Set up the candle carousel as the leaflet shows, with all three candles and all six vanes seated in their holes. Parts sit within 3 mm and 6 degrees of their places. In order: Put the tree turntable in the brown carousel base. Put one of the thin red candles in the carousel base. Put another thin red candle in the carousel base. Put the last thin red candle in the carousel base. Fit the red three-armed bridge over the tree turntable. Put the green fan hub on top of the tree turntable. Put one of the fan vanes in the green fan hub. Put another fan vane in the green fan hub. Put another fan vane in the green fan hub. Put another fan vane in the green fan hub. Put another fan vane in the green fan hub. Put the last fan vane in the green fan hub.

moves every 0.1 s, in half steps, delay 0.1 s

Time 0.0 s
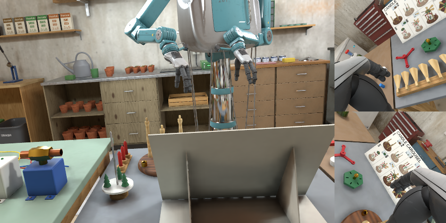C514 R511544513500600500533500405096t515488623i521606624m504606625e465486596 L582549559500600500468500595096t515512623i521394624m504394625e626505634

hold
L509494499
L524484498
L547466494
L567450491
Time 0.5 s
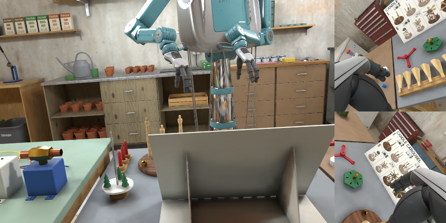C514 R511544513500600500533500405096t515488623i521606624m504606625e465486596 L585547558500600500468500595096t515512623i521394624m504394625e628505634

L581440488
L583438489
L583436489e557492489
L583434489
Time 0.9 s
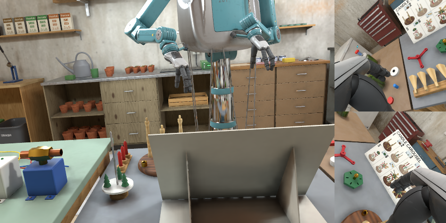C514 R511544513500600500533500405096t515488623i521606624m504606625e465486596 L602534556500600500468500595096t515512623i521394624m504394625e638505635

L585434489
L586434487
L588436488
L586438487
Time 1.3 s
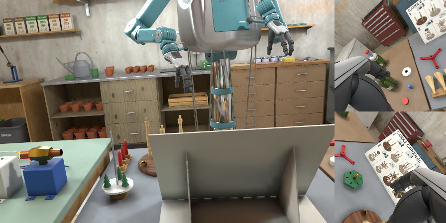C514 R511544513500600500533500405096t515488623i521606624m504606625e465486596 L620520554500600500468500595096t515512623i521394624m504394625e649502632

L572448491
L551460494
L529478496
L511490498
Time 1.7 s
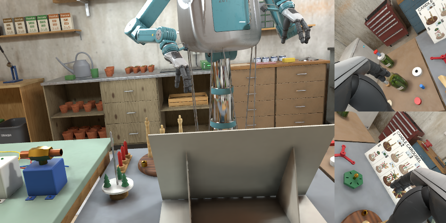C514 R511544513500600500533500405096t515488623i521606624m504606625e465486596 L633511552500600500468500595096t515512623i521394624m504394625e658499629

hold
L500500500
hold
B500499499
B503493493
B507482482
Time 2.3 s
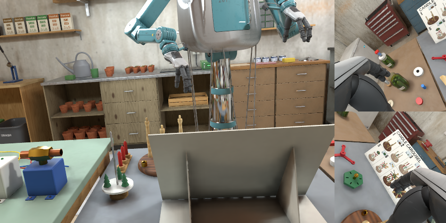C514 R511544513500600500533500405096t515488623i521606624m504606625e464486596 L634509552500600500468500595096t515512623i521394624m504394625e659498629

B512469471
B515458461
B518450453
B519445447
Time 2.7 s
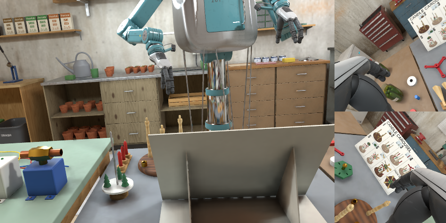C514 R492544510500600500525500403096t515488623i521606624m504606625e452486597 L618509539500600500476500597096t515512623i521394624m504394625e648498613

B520442445
B520443446
B519446448
B517452453
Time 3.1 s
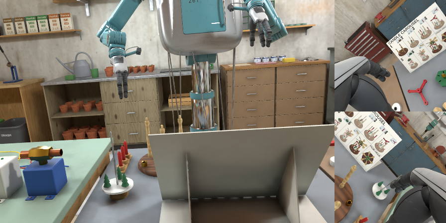C514 R451544509500600500508500400096t515488623i521606624m504606625e427486601 L580509516500600500492500600096t515512623i521394624m504394625e623498585

B514460461
B511470471
B507482483
B503493494
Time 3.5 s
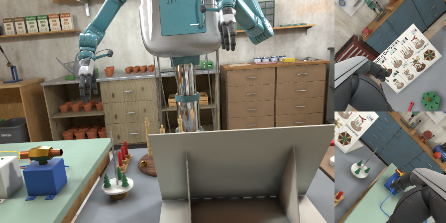C514 R421544512500600500496500400096t515488623i521606624m504606625e409486607 L550509504501600500504500600096t515512623i521394624m504394625e602498567

hold
hold
hold
hold
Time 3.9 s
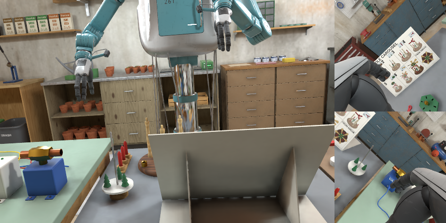C514 R420544513500600500495500400096t515488623i521606624m504606625e407486608 L549509503500600500505500600096t515512623i521394624m504394625e600498565

hold
hold
hold
hold
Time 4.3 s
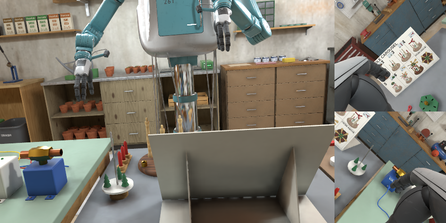C514 R419544513500600500495500400096t515488623i521606624m504606625e407486608 L548509503500600500505500600096t515512623i521394624m504394625e600498565

R500508500e500506500 L498506499e495510502
R500518500e500518500 L500518500e491524507
R500530500e500530500 L500530500e489536507
R500538500e500538500 L500540500e489544507
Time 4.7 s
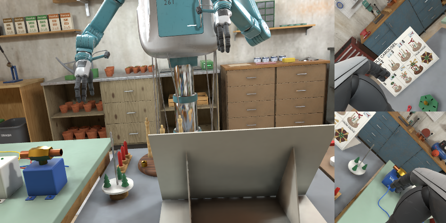C514 R419546513500600500495500400096t515488623i521606624m504606625e407488608 L548511503500600500505500600096t515512623i521394624m504394625e599501566

R500548500e500544500 L500550500e489550511
R500554500e503546499 L500554500e491552514
R500550500e501544498 L500548500e493548508
R500544500e500542500 L500542500e492546504
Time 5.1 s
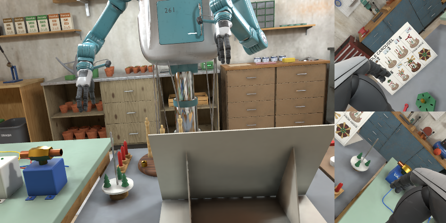C514 R419556513500600500495500400096t515488623i521606624m504606625e408497608 L548521503500600500505500600096t515512623i521394624m504394625e597511568

R500542500e500542500 L500542500e493546502
R500542500e500542500 L500544500e494546504
R500544500e500542500 L500544500e494546504
R500544500e500542500 L500544500e494546504
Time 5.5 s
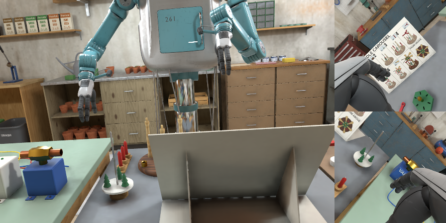C514 R419565513500600500495500400096t515488623i521606624m504606625e408506608 L548531503500600500505500600096t515512623i521394624m504394625e596521569

R500542500e498542499 L500540500e494546500
R500544500e498542499 L500544500e493546502
R500544500e498542499 L500544500e493546502
R500542500e500542500 L500542500e493546502
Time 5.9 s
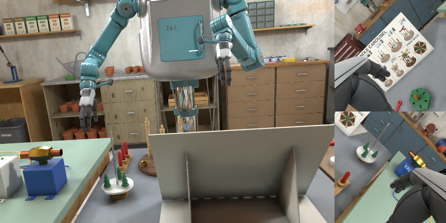C514 R419574513500600500495500400096t515488623i521606624m504606625e408515607 L548540503500600500505500600096t515512623i521394624m504394625e594530570

R500540500e500542500 L500542500e493546502
R500540500e498540499 L500542500e491546501
R500542500e498542499 L500542500e490548503
R500542500e498542499 L500542500e490548503
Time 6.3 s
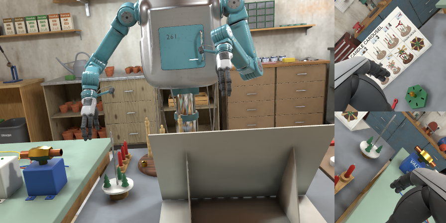C514 R419583513500600500495500400096t515488623i521606624m504606625e407523607 L548549503500600500505500600096t515512623i521394624m504394625e593540570

R500536500e498540499 L500536500e487548500
R498526499e496532500 L500526500e484542496
R500514500e497518501 L500514500e487526500
L500504500e493508502
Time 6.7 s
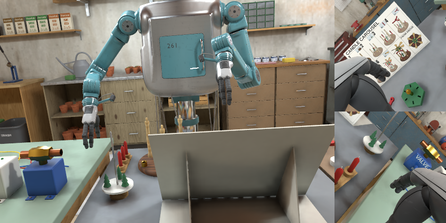C514 R419591513500600500495500400096t515488623i521606624m504606625e407532607 L548556503500600500505500600096t515512623i521394624m504394625e590550570

hold
hold
hold
hold
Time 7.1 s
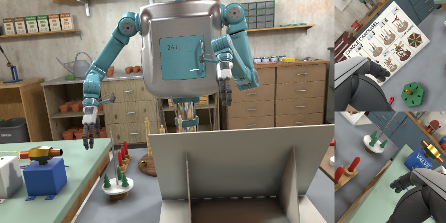C514 R419591513500600500495500400096t515488623i521606624m504606625e407532607 L548557503500600500505500600096t515512623i521394624m504394625e589551571

hold
Ri499500500m500493500 L500500500
Ri497500500m500467494
Ri495500500m501445473
Ri495500500m502451457
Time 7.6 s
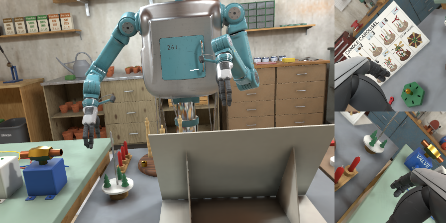C514 R419591513500600500495500400091t515488623i519606624m504582622e407532607 L548557503500600500505500600096t515512623i521394624m504394625e589551571

Rm502474462
Rm501492479
hold
Rm500499494
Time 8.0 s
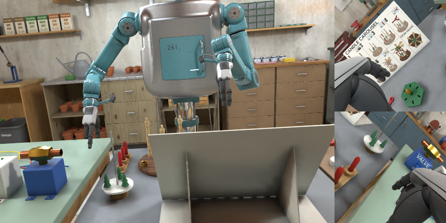C514 R419591513500600500495500400072t515488623i515605624m506544579e407532607 L548557503500600500505500600096t515512623i521394624m504394625e589551571

Rm500500496
hold
hold
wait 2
R506490485500496500500t500502501i500494502
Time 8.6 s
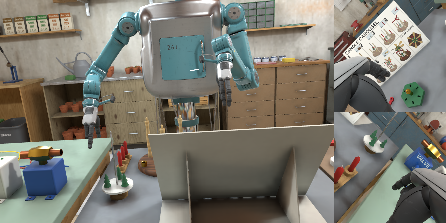C514 R419591513500600500495500400072t515488623i515605624m506543574e407532607 L548557503500600500505500600096t515512623i521394624m504394625e589551571

R514476469500490500500t500507502i500487502
R524460447500484500500t500512501i500484498
R534446432500480500500t500512501i500489496
R540438421500476500500t500510500i500491488
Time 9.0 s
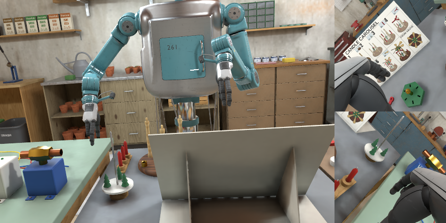C514 R423585505500600500503500400055t515496625i515589624m506543574e405532601 L548557503500600500505500600096t515512623i521394624m504394625e589551571

R542438417500474500500i501489485
R542438415500474500500t500502497i501490488
R542438415501476498500t500505492i501490494
R542440415501476498500t501510484i501491498
